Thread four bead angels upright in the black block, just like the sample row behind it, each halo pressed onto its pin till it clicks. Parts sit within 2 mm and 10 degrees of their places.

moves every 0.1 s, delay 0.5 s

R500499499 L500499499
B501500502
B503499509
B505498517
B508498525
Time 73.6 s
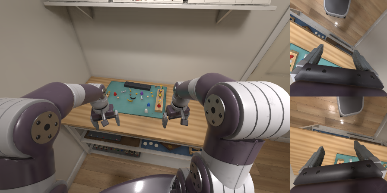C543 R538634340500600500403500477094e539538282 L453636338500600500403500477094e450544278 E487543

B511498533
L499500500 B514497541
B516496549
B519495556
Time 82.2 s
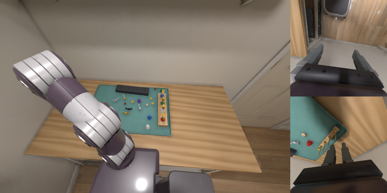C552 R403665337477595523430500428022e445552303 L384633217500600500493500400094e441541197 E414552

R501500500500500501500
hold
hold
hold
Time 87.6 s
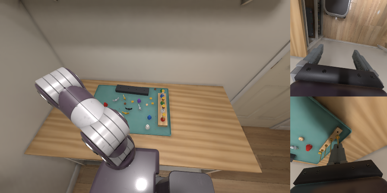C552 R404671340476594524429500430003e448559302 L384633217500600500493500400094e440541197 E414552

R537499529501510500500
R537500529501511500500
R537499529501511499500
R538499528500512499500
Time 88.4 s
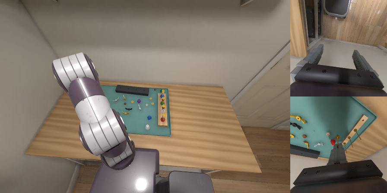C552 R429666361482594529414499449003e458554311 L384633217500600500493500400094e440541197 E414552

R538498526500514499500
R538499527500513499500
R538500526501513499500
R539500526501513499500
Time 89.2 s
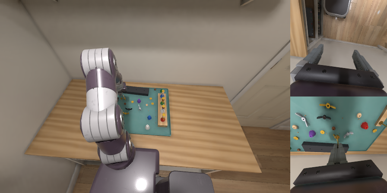C552 R461665385494594533401499485003e469557323 L384633217500600500493500400094e440541197 E414552

R535497526501509499500
R532497524501507499500
R529498521501505499500
R526501519
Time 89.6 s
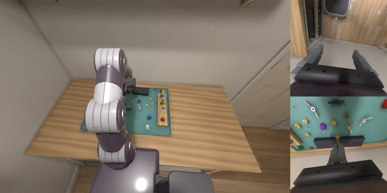C552 R477665397500594533400500502003e475561330 L384633217500600500493500400094e440541197 E414552

R523504517
R518508512
R512511507
R506511504
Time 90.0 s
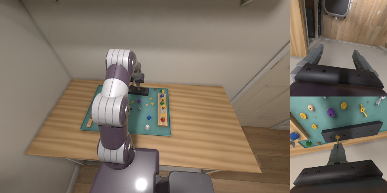C552 R490665408504594534401500513003e481565336 L384633217500600500493500400094e440541196 E414552

R502509501
R501505499500500500500
hold
hold
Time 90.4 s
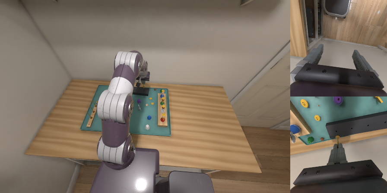C552 R498669414505594534401500513003e485571341 L384633217500600500493500400094e440541196 E414552

hold
hold
R499499499
hold
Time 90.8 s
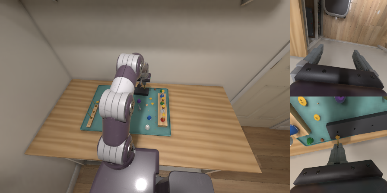C552 R499671415505594534401500513003e486573342 L384633217500600500493500400094e440541196 E414552

R499499499
hold
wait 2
R500501499
R499503499
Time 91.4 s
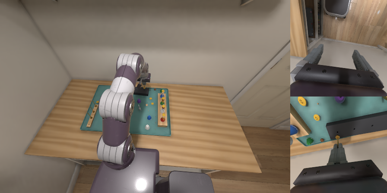C552 R498671415505594534401500513003e486573342 L384633217500600500493500400094e440541196 E414552

R499504498
R500504498
R500504498
R500504499
R500504499
R500504499
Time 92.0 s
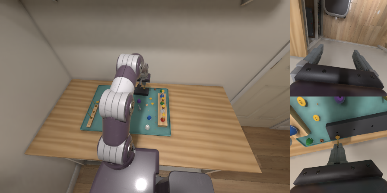C552 R498673415505594534401500513003e486574342 L384633217500600500493500400094e440541196 E414552

R500504499
R500505500
R500504500
R500503500
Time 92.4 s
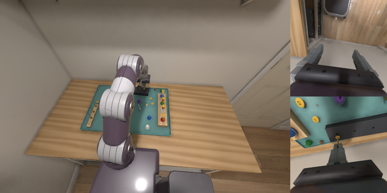C552 R498675414505594534401500513003e486576343 L384633217500600500493500400094e440541196 E414552

hold
hold
hold
R500500499
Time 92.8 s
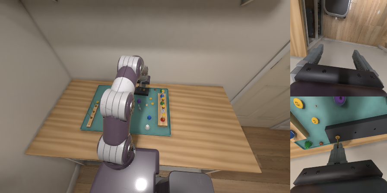C552 R498677414505594533401500513003e486577344 L384633217500600500493500400094e440541196 E414552

R500501499
R500502499
hold
R500499499
hold
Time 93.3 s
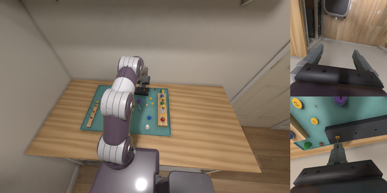C552 R498678414505594534401500513003e486577344 L384633217500600500493500400094e440541197 E414552

hold
hold
hold
hold
R500499499500500500515
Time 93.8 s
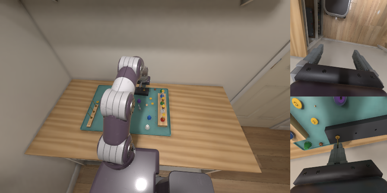C552 R498678414505594534401500514003e486577344 L384633217500600500493500400094e440541197 E414552

R500499499500500500511
hold
hold
hold
hold
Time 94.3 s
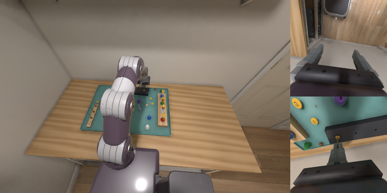C552 R498678414505594534401500514009e486577344 L384633217500600500493500400094e440541196 E414552

R500493499
R500487499
R499482499
R499479499
R497476497
R493474495500499500505
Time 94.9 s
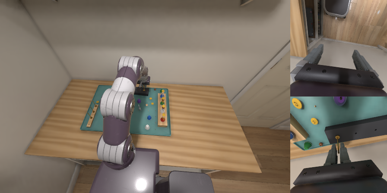C552 R498678414505594534401500513014e486577344 L384633217500600500493500400094e440541196 E414552

R484479489500497500500
R475488482500495500500
R468495477500493500500
R464499476499491501500
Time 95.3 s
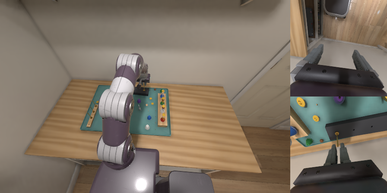C552 R498670414505594534401500513014e485571341 L384633217500600500493500400094e440541196 E414552

R463501475499489501500
R463501474500488500504
R462500475500488500500
R462500475499488501500
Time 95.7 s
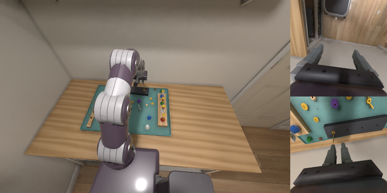C552 R489662408503594535400501508019e480563334 L384633217500600500493500400094e440541196 E414552

R462500475499487501500
R462499476500486500500
R462499476500486500500
R462500475499486501503
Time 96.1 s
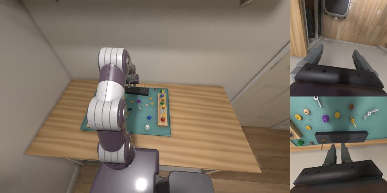C552 R473663398498594535400501491023e474559328 L384633217500600500493500400094e440541197 E414552

R462501474499486501500
R462501473499486501500
R462500473500487501496
R463499473500487501500
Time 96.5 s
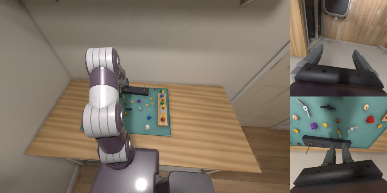C552 R456663387491594534404501472023e467556322 L384633217500600500493500400094e440541197 E414552

R463498474499488501500
R463499475499489500500
R463498476500490500500
R464498476500490501500
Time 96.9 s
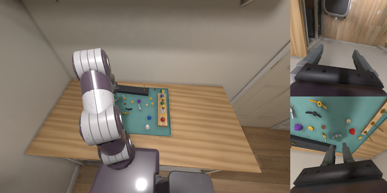C552 R440663376484594530412500453026e462555317 L384633217500600500493500400094e440541197 E414552

R466500476499492501500
R468501478499494501500
R472505481
R478509484
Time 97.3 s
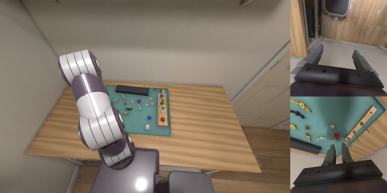C552 R424663365480594527421501439022e455553312 L384633217500600500493500400094e440541197 E414552

R484513488
R490515492
R495513495
R497509498
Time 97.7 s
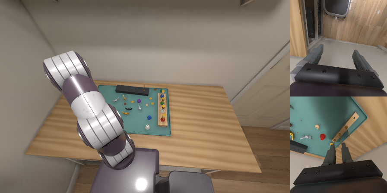C552 R410664356477594525428500431022e449554310 L384633217500600500493500400094e440541197 E414552

R499505498
hold
hold
hold
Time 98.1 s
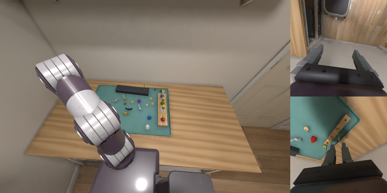C552 R404670352477594524428500431022e443557312 L384633217500600500493500400094e440541197 E414552

hold
hold
R502499499
hold
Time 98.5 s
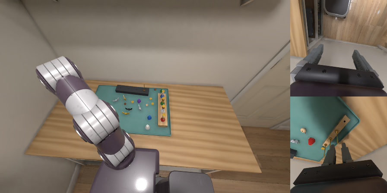C552 R403672351476594524428500430022e442559312 L384633217500600500493500400094e440541197 E414552

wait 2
R501502500
R502505500500500500503
R502508500
R501510500501499500495
R500510500
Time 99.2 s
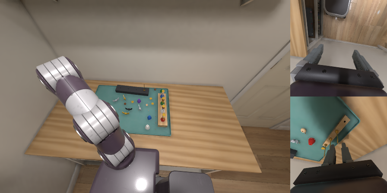C552 R403672351476594524428500430022e443558312 L384633217500600500493500400094e440541197 E414552

R501510499500500500496
R501509499e500511500 Le500499500
R501508499
R501506499
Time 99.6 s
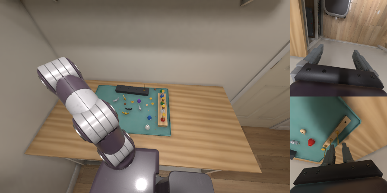C552 R403676352476594524428500430025e441561314 L384633217500600500493500400094e440541197 E414552

R501504499
hold
R501499499501500500503
R501499499501500500495
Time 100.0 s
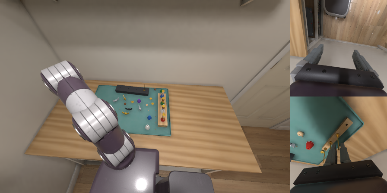C552 R403680352476594524429500430015e441565315 L384633217500600500493500400094e440540197 E414552

R501499499500500500495
R501498499500500500497
hold
R501499499500500500497
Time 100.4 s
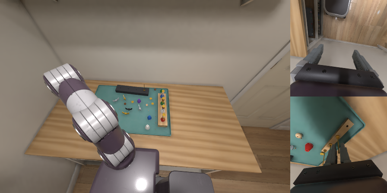C552 R403682352476594524429500430016e441567314 L384633217500600500493500400094e440540197 E414552

R501499499500500500497
R501499500500500500497
hold
hold
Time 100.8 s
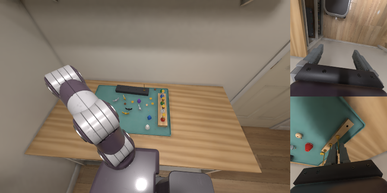C552 R403682352476594524429500430004e441567314 L384633217500600500493500400094e440540197 E414552

hold
R501495499501500500504
R501491499e501493498 Le500501500
R501486499e499486501 Le501501500
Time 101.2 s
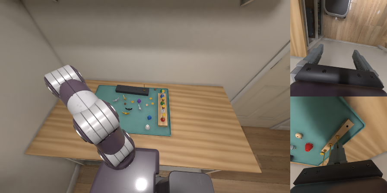C552 R403682352476594524429500430003e441567314 L384633217500600500493500400094e440540197 E414552

R502482500e502484500 Le501501500
R504478502e506483496
R506475504
R513477510500503500500
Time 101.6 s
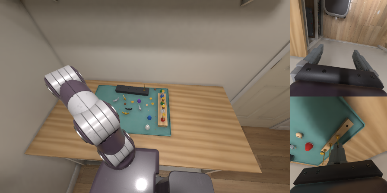C552 R403681352476594525429501430003e441566314 L384633217500600500493500400094e440541197 E414552

R522483517499506500500
R529489522500508500500
R533495526500509500500
R535498528500511500500
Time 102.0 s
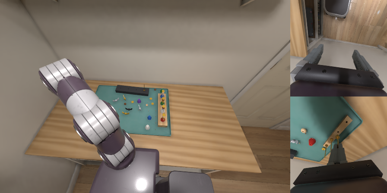C552 R404672353476594525429501430003e444559312 L384634217500600500493500400094e440541197 E414552

R537499529501513500500
R537498529501514499500e514503511
R537498528500515499500
R538498527500515499500
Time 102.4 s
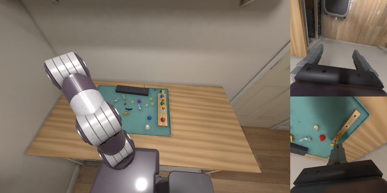C552 R415667362479594527421500438003e451556314 L384634217500600500493500400094e440541197 E414552

R537498528501515499500
R537498527501516499500
R536496527501516499500
R536497526501515499500
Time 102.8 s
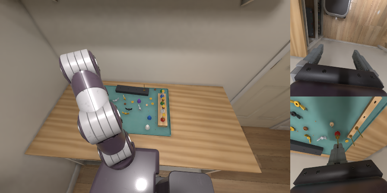C552 R430666375484594530410499456003e457556319 L384633217500600500493500400094e440541197 E414552

R536499527501515500500
R536500528501514500500
R536499528500513499500
R536498527500512499500
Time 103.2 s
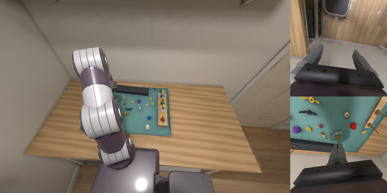C552 R446665387492594533403500477003e462558325 L384633217500600500493500400094e440541197 E414552

R534497526501511499500
R531498524501509499500
R528499523501507499500
R525502520501504500500
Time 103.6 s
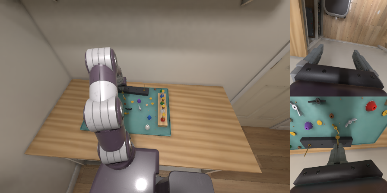C552 R461665400499594533400500498003e468561332 L384633217500600500493500400094e440541196 E414552

R521506516
R515510512
R509512507
R505511503
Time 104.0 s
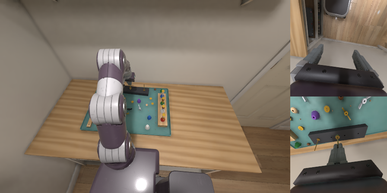C552 R474665411504594533401500512003e473566338 L384633217500600500493500400094e440541196 E414552

R502509501
R501505499
hold
hold
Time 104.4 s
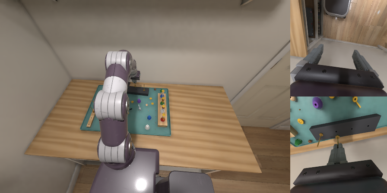C552 R481669416504594533401500513003e476572343 L384633217500600500493500400094e440541196 E414552

hold
hold
hold
R499499499
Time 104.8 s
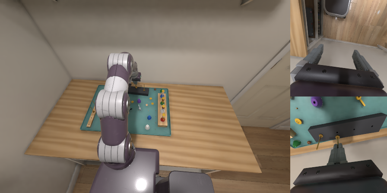C552 R482672417504594534401500513003e477574344 L384633217500600500493500400094e440541196 E414552

hold
R500499499
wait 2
R501500499500501500500
R501502498
R501504497
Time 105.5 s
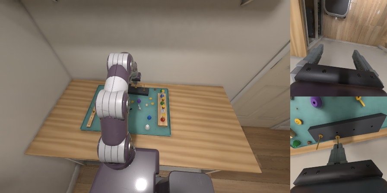C552 R481672417504594534401500513003e477574344 L384633217500600500493500400094e440541196 E414552

R500504498
R500504498
R500504498
R500505499
R500504499
R500504499
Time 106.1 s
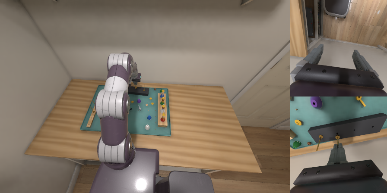C552 R482674417505594534401500514003e477574344 L384633217500600500493500400094e440541196 E414552

R501504499
R501503499
R501502499
R501501499
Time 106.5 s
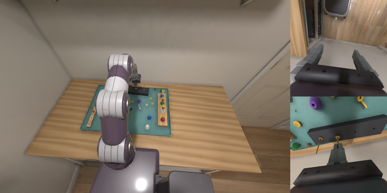C552 R481676416505594534401500514003e477576345 L384633217500600500493500400094e440541196 E414552

hold
hold
R500500499500501499515
R500500499500501499511
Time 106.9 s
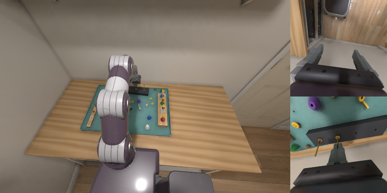C552 R482678416505594534401500514003e477577345 L384633217500600500493500400094e440541196 E414552

R500500500500500500500
hold
R501498499
hold
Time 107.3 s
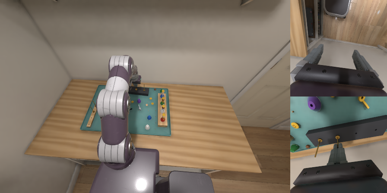C552 R482678416505594534401500514018e477577346 L384633217500600500493500400094e440541196 E414552

hold
hold
R500493499
R500487499
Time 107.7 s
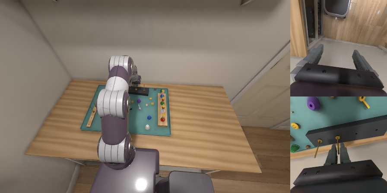C552 R482679417505594534401500514014e477578346 L384633217500600500493500400094e440541196 E414552

R500482498
R500478498
R498474498500499500500
R494472496500498500505
R484478489500496500500
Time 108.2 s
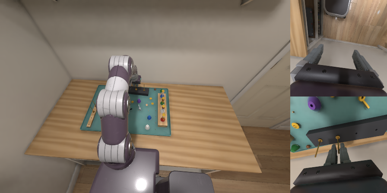C552 R482677416505594534401500514014e477576345 L384633217500600500493500400094e440541196 E414552

R475486483500493500500
R468494478500491500500
R464499476500490500500
R463501475499488500500
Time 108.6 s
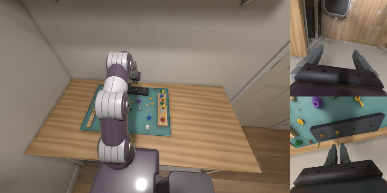C552 R481667416505594534401500513014e476569341 L384633217500600500493500400094e440541196 E414552

R464502475499487501505
R465501475499486501500
R464499474500486500500
R463499473500486500500
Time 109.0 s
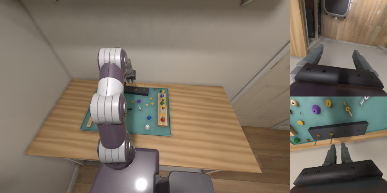C552 R469662408501594535400501502019e470563334 L384633217500600500493500400094e440541196 E414552

R463499473499486501500
R463500474499485501500
R463500473500485501503
R463500473500486500500
